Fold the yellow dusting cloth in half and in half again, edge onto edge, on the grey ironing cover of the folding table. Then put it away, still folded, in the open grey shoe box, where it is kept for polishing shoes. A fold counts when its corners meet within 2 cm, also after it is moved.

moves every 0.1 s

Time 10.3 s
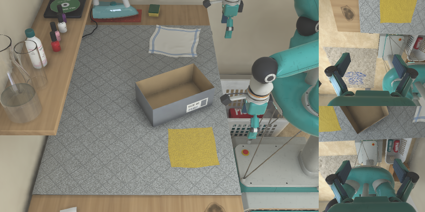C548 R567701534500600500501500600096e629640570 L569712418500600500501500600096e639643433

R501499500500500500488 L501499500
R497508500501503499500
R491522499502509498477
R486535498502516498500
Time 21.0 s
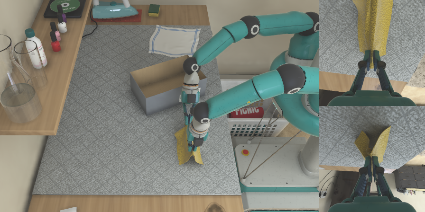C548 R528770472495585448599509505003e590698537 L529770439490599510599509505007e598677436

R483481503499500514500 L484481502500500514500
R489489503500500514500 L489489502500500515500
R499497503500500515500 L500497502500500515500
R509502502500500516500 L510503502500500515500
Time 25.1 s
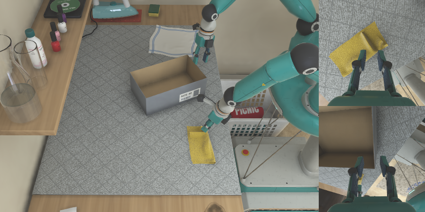C548 R546750546491599490591512540040e608656576 L548773467472594519557500582028e606662442

R497509507508499493500 L491502518497477486500
R500503502 L493503517496477487500
L493505516494476488500
L494506514492476489500
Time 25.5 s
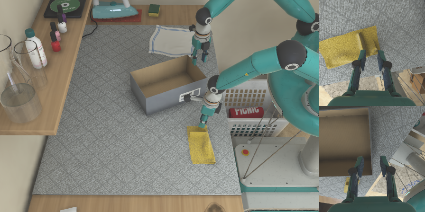C548 R545753549500600500591500542040e604660573 L544775475490599505521497598028e598667452

L495508511492479491500
L496509508493483494500
L498506505495489497500
L500502502498495499500
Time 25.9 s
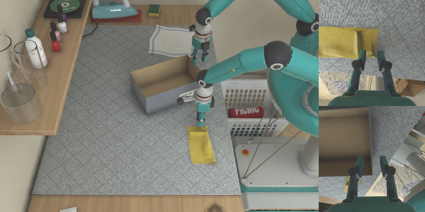C548 R545753549500600500591500542040e604660573 L542779479500600493497507600028e593674460

hold
hold
L499499498500500500504
L491500487502500500500
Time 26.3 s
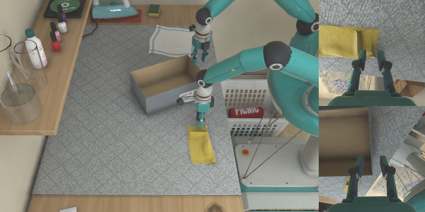C548 R545753549500600500591501542040e604660573 L542779479500600493495507600028e593675460

L484503476504500500500
L483508473505500500500
L487512480504500501500
L493514490503500501500
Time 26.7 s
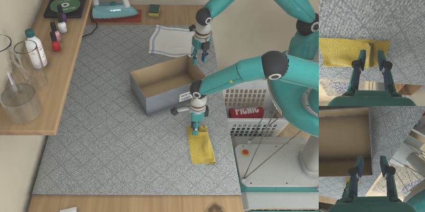C548 R545753549500600500591501542040e604660573 L536783469500600499495501600032e590681454

L497514497
L500511499
L501507500499500500509
L501503501
